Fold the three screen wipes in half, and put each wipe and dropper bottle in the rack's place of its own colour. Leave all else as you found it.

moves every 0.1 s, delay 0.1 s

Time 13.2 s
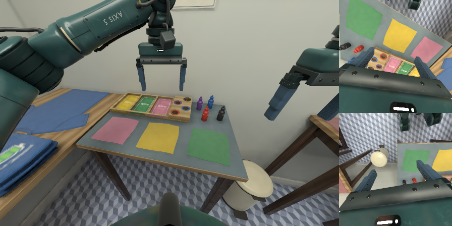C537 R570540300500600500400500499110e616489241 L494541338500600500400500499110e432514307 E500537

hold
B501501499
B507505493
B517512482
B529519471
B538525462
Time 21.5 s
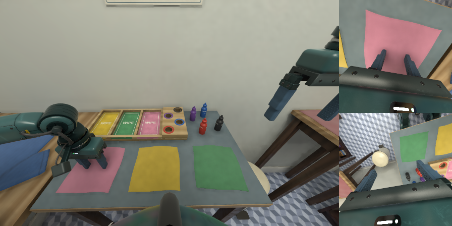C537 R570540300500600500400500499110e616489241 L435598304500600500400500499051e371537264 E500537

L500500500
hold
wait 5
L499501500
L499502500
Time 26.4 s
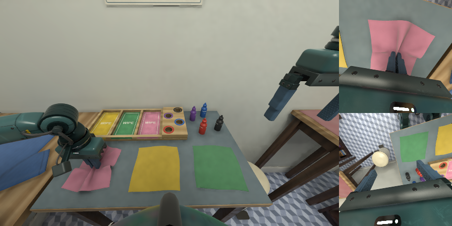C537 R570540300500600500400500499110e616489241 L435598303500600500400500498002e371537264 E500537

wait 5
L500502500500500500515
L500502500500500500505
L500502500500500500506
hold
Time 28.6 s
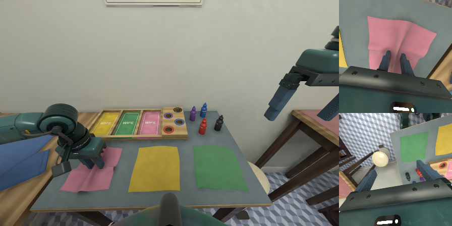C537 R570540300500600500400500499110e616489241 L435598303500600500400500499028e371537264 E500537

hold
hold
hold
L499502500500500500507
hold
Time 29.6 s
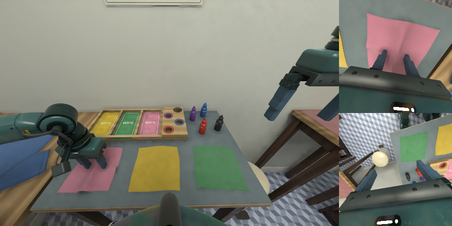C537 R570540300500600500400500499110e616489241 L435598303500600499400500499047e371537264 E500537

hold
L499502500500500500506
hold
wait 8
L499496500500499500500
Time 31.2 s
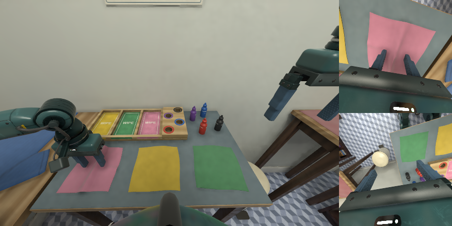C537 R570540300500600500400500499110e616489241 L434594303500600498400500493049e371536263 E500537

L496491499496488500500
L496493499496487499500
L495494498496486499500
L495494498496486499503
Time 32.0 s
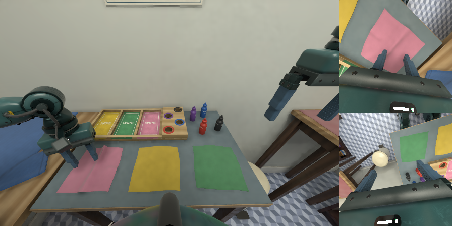C537 R570540300500600500400500499110e616489241 L430588302506599488411500454044e370536260 E500537

L495497499496484498500
L495497499497484497500
L496498499497484497500
L497498499496484496500
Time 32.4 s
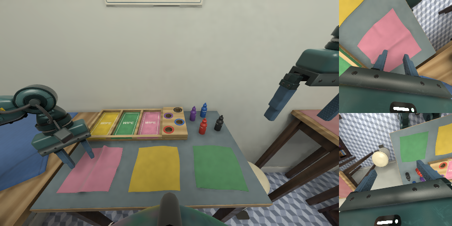C537 R570540300500600500400500499110e616489241 L429587301512598484423500437044e369536257 E500537

L496498500496484496496
L495499500497484496500
L495499500497484497496
L495499500497485496500
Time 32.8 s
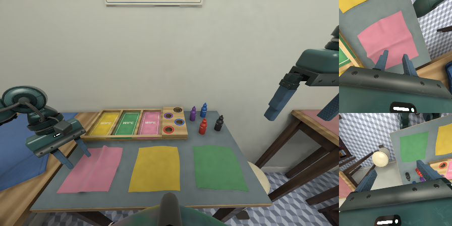C537 R570540300500600500400500499110e616489240 L427586301523596483442500418039e368538252 E500537

L495500500498485496500
L495501500498485496500
L495501500498485496500
L494502500499485496503
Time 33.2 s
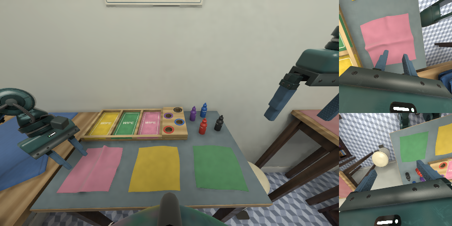C537 R570540300500600500400500499110e616489241 L425586301532594486462499408039e367539247 E500537

L493502500499485496497
L494501500499485495500
L494501501499486495494
L494502501499487496500
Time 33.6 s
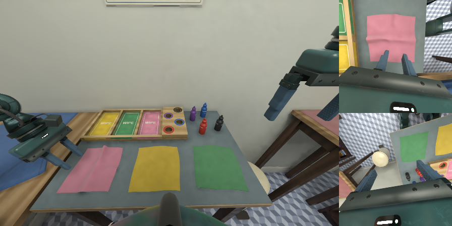C537 R570540300500600500400500499110e616489241 L422587300540591492481500402036e366540239 E500537

L495502501500488496500
L496502501500491497500
L497501501500494498500
hold
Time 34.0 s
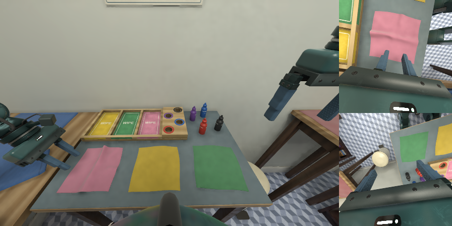C537 R570540300500600500400500499110e616489241 L420588301546589499499500400036e366541233 E500537

hold
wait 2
R502500502501501499500
R504501506503502498500
R507501511505504498500
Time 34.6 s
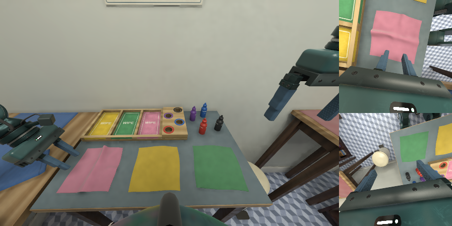C537 R571540300501600500400501500110e616489240 L420588301546589500500500400036e366541232 E500537

R511501515507506497500
R514501519509507496500e502503499
R517501522512508495500
R520499526514509494500
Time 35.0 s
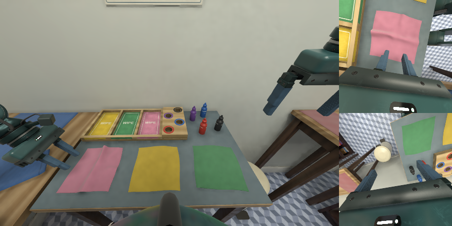C537 R575540307506599510400505508110e616489240 L420588301546589500500500400036e366541232 E500537

R523497529516510493500e503502499 L500500500
R525495532518510492500
R527492533520510492500
R529488534522510492500e503504498
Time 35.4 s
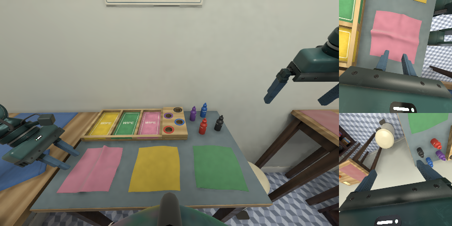C537 R584539319517594530403510524110e617490240 L420588301546589500500500400036e366541232 E500537

R530484535523509492500
R530480535524508492500
R529475535526506492500
R527472533527504492500
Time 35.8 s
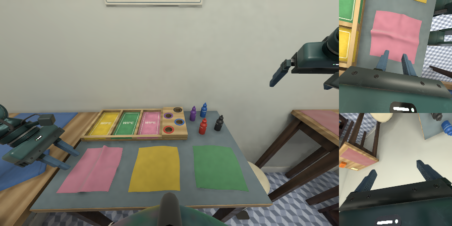C537 R597533334533577555409511540110e618491239 L420588301546589500500500400036e366541232 E500537

R524470531526502492500
R520467528526500492500e503504497
R515466525526498492500e503503497
R510466522525496492500e504504497
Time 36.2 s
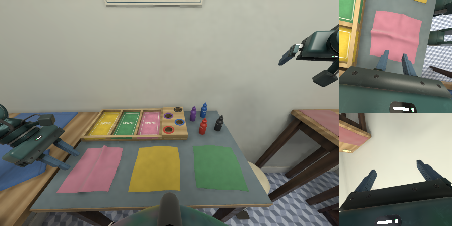C537 R607520347542547577411504546110e620494238 L420588301546589500500500400036e366541232 E500537

R505468519523493491500e504506497
R499470515521491491500e504506497
R494472512519489491500e504505497
R490477510516488491500e504505498
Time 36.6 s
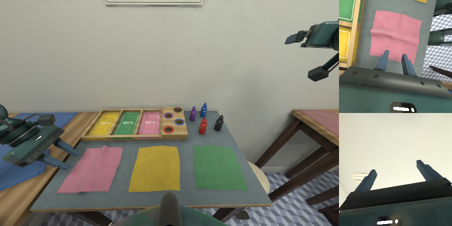C537 R610507355539517590408500540110e621495237 L420588301546589500500500400036e366541232 E500537

R487483508513487491500e504506498
R484487505511486490500e503506498
R483492503508486490500e503505498
R481497502506487490500e503505498
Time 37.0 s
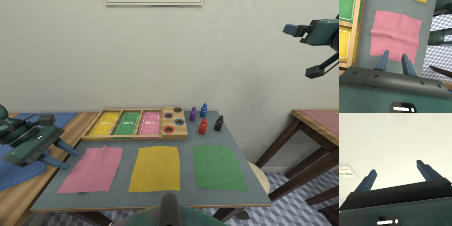C537 R604498359520490597402507521110e622497236 L420588301546589500500500400036e366541232 E500537

R482502501504488491500e503505499
R483506500502488491500e503505499
R484508500501489491500e503504499
R486511499499490492500e502504499
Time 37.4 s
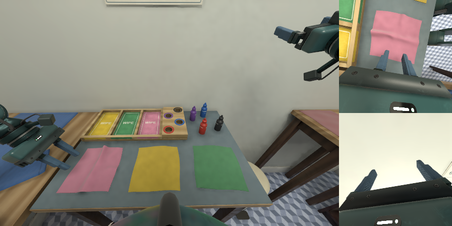C537 R596498360500483598402520503110e624499235 L420588301546589500500500400036e366541232 E500537

R487512499498491493500e502503499
R489512499498492493500e502503499
R491512499498494493500
R494511499498495495500e501503499
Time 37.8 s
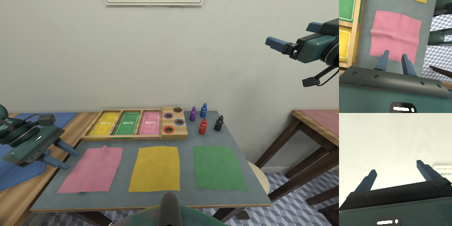C537 R591503359485485598405530490110e624501235 L420588301546589500500500400036e366541232 E500537

R495508498498496496500
R496507499498497497500
R497505499499498498500
R499503500e499498500
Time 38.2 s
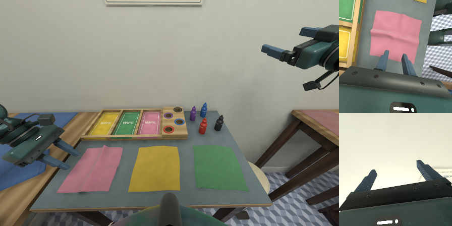C537 R588507359478489597408536483110e625502234 L420588301546589500500500400036e366541232 E500537

hold
hold
hold
hold
R500501500500500499500
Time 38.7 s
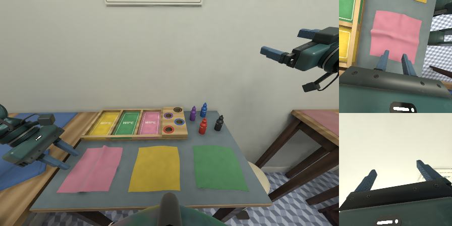C537 R588507359477490597409537482110e625501234 L420588301546589500500500400036e366541232 E500537

R501502499
R503504498499499497500
R505507497499499495500e508514496
R506511496500499494500
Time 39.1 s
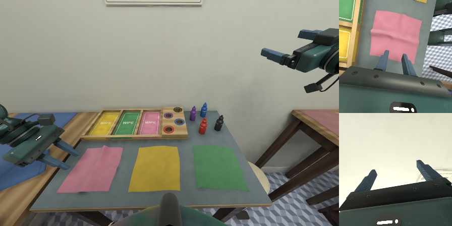C537 R589509358476491597410540481110e625502234 L420588301546589500500500400036e366541232 E500537

R504515495500497493500
R501519495500496491500e512529496
R497522495500494489500
R490525496501492487500
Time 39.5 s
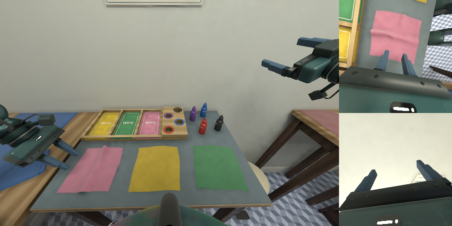C537 R590516356471494596416550478110e630512232 L420588301546589500500500400036e366541232 E500537

R481526497502489485500
R471528497503486483500
R460528497506483482500
R448527495508480480500
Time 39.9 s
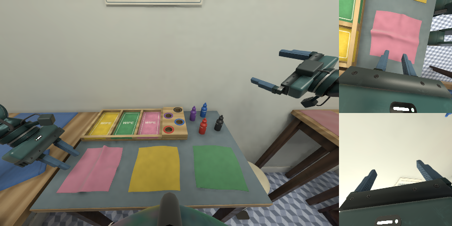C537 R580527354454499589435569467110e635529235 L420588301546589500500500400036e366541232 E500537

R436524493511477478500
R429522489514475476500e494536539
R422518484518472475500e489530545
R416514478522469473500e484523551
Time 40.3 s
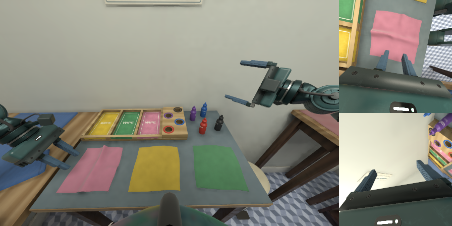C537 R552537350427505568475591466110e634547248 L420588301546589500500500400036e366541232 E500537

R415514471524468473500e479516554
R418514465527467472500e475507554
R424515459530466472500e471499553 Le500502500
R431517456532465473500e468491552
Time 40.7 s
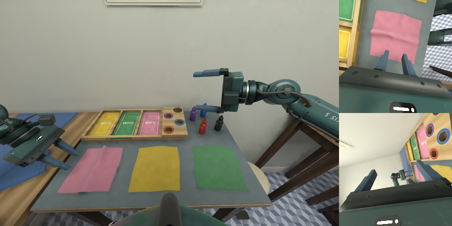C537 R517544337407521532523597503110e625555271 L420588301546589500500500400036e366541232 E500537

R441521456533465473500e466485548
R452522457533466474500e465478542
R463524460531468475500e465474536
R472525466529469476500e466472531
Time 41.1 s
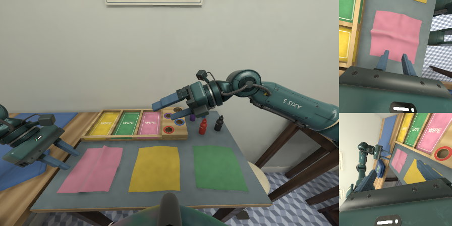C537 R493553318413549502540568562110e611549291 L420588301546589500500500400036e366542232 E500537

R480525472528471477500
R488521478525474479500e470472519
R493520482522477481500
R497517488518480484500e476475510
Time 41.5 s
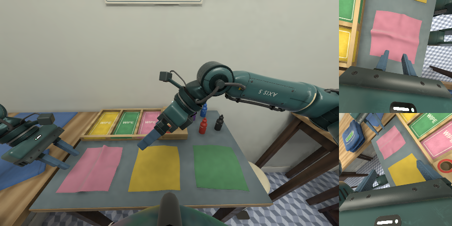C537 R486562307435576495522525594110e596536302 L420587301546589500500500400036e366541232 E500537

R499514492514484486500
R501510495511488489500
R501507497508492492500
R501504499504495496500
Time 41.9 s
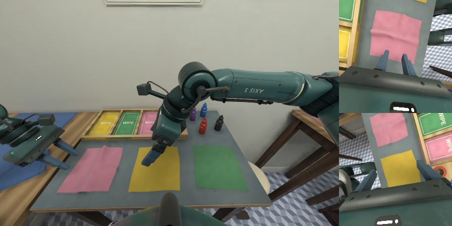C537 R485569303451587499502502600110e588528306 L420588301546589500500500400036e366542232 E500537

hold
R500500500500500500500
hold
hold
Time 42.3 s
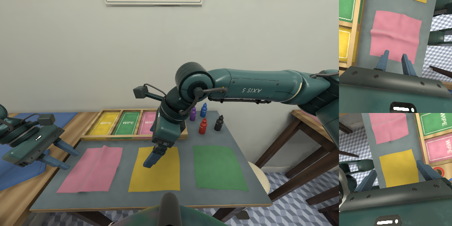C537 R486569303453589500500500600110e586527306 L420588301546589500500500400036e366542232 E500537

R496501500500500500493 L500501500
R492503500500500500480
R487505500 L500502501500499500500
R484506500500499500474e484498505 L500503501
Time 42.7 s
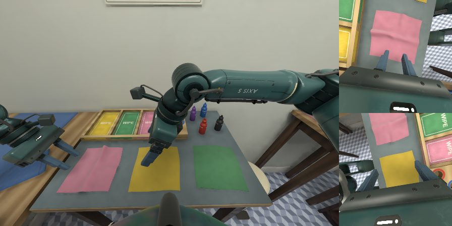C537 R483570303454589500500500600096e584527307 L420588301546589500500500400036e366542232 E500537

R481507499 L501504500
R479508499500499500478 L501504500
R478510500 L501504500
R479511500500499500483 L500504500
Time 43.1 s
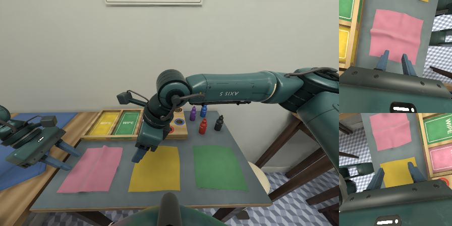C537 R475573303454589499498500600061e576527309 L420590301546589500501500400036e366542232 E500537

R480512499 L500504500500499500500
R481512498500500500489 L500504500
R482512499 L501504500
R482513500501500501495 L501504500
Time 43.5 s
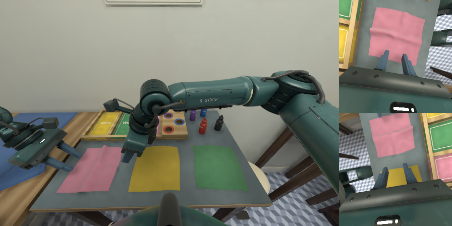C537 R467578302454589498497500600041e567529311 L420591301546589501502500400036e366542232 E500537

R483514500 L501504500
R483514500500499500500 L500503500500499500500
R484513500 L500503500
R484514500 L500504500
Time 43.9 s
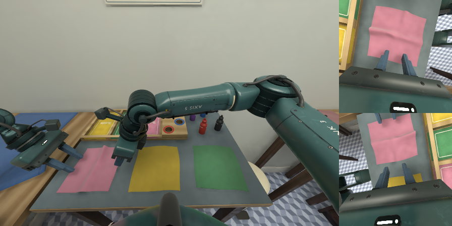C537 R459584302454589498497500600036e560532312 L421593301546589501503500400036e366542232 E500537

R484515500 L501504500
R485516500 L500504500
R487516501 L500503500500499500500
R489514500 L500502500
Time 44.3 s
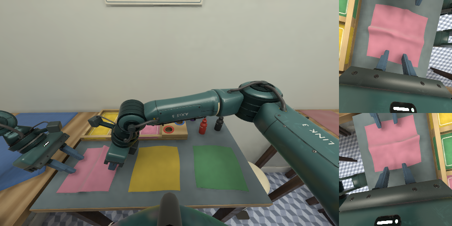C537 R453590302454589498496500600036e553536313 L421594301546589501503500400036e366542232 E500537

R491511500 L500502500
R494508500 L500502500
R497504500
hold
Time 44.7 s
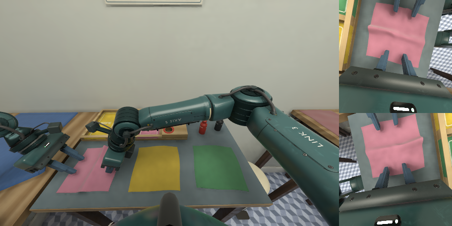C537 R449595302454589498497500600036e549539312 L421595301546589501504500400036e366542232 E500537

hold
R500500500 L500501501
R500502501 L500502501
R499503501 L500503500
R499504501 L500504500
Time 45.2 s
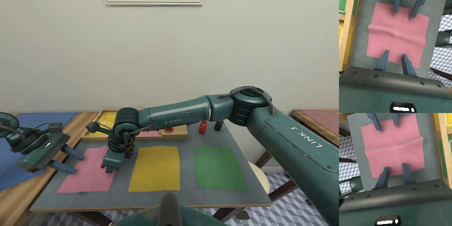C537 R449596303454589498497500600036e549539312 L421596301546589501504500400036e366542232 E500537

R500503500 L500504500
R500503500 L500504500
R500503500 L500503500
R500499500 L500500500500500500497
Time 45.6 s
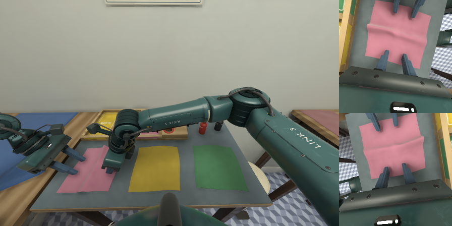C537 R449597303454589498497500600036e548540312 L421597302546589501504500400036e366542233 E500537

R500499500500500500497 L500500500500500500509
hold
hold
hold
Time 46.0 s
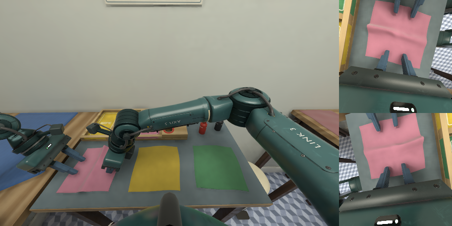C537 R449597303454589498497500600033e549540312 L421597301546589502504500400035e366542232 E500537

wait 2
R500501500 L500501500499500500500
R499502500500500500505 L501502500
R499503500
R499503500 L501503500
R499504500500500500497
R499504500500500500490 L501503500500500499494
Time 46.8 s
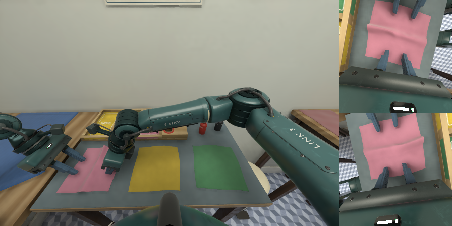C537 R448597303453589499497500600037e548540312 L421597302546589501504499400035e366542233 E500537

R499503500500500500490
hold
hold
R500504501500501500496 L500502500500500500494
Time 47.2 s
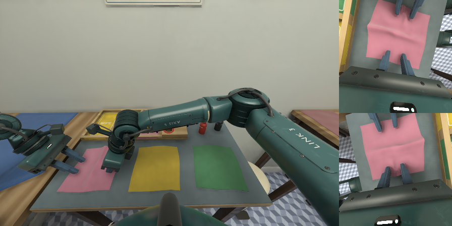C537 R448597303453588499496500600028e548540312 L421597302547588501504500400029e365542233 E500537

hold
R500503501500500499494 L501503500499500500494
hold
hold
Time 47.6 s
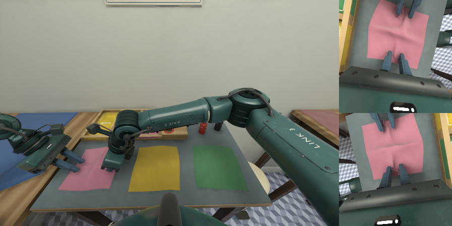C537 R448597303453588499497500600020e548540312 L421597302547588501504499400019e365542233 E500537

R499504500
R499504500500500500494 L500503500500500500495
R500503501
R500503501500500500495 L500503499500500500494
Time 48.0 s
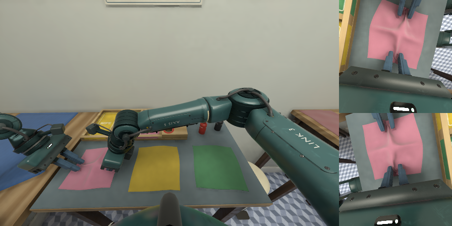C537 R448597303453588499497500600015e548540312 L421597302547588501504499400015e365542233 E500537

R500504501
R500504500500500499497 L500503500499500500497
hold
hold
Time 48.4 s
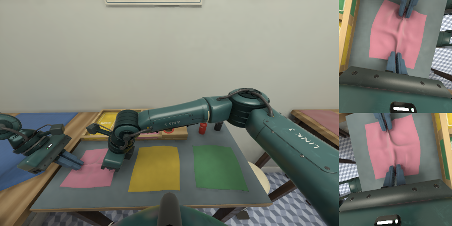C537 R448597303453588499497500600007e548540312 L421597302547588501504499400004e365542233 E500537

hold
hold
hold
L500504500
hold
L500503500
hold
hold
hold
hold
hold
hold
hold
hold
hold
L500504500
hold
L500503500
hold
hold
hold
hold
hold
L500504500
hold
hold
L500503500
hold
hold
hold
hold
hold
L500504500
hold
hold
L500503500
hold
R500505500
hold
R500504500
hold
L500504500
hold
hold
L500503500
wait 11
R500503500 L500502500
R500501500 L500500500
R500497500 L500496501
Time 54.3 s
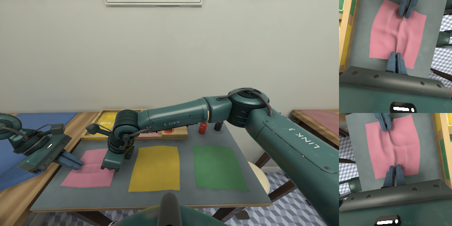C537 R448597303453588499497500600007e548540312 L421597302547588501504499400003e365542233 E500537

R500494500 L499493501
R500491500 L499490500
R500489500 L500489499
R500488500 L500488500501501500500
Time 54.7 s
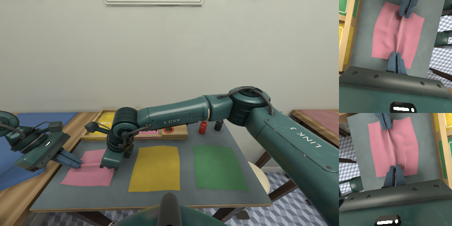C537 R448595303454589499497500600006e548539312 L421595301547588501504499400003e366542233 E500537

R500489500 L500488500
R500489500 L500488500
R501489500 L500489500
R501489500 L500489500
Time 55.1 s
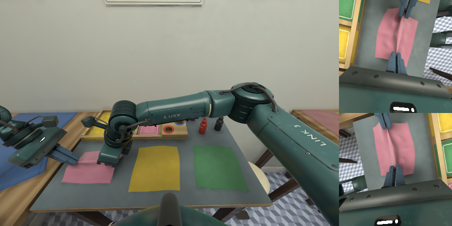C537 R448591303454589499497500600006e548536312 L421590301547588501503500400003e366541232 E500537

R500489500 L500488501
R500489500500500500495 L500488500
R500489500 L500488500
R500489500 L500490500
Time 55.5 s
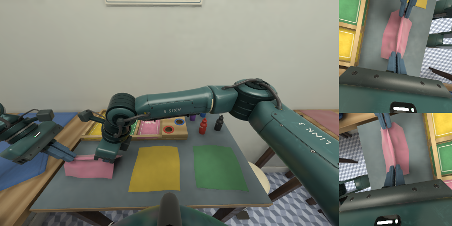C537 R448586303454589499497500600005e549534312 L421585302547588501503500400003e366541233 E500537

R500491500 L499492501
R500493500 L499494500
R500495500 L499496500
R500497500 L500498500
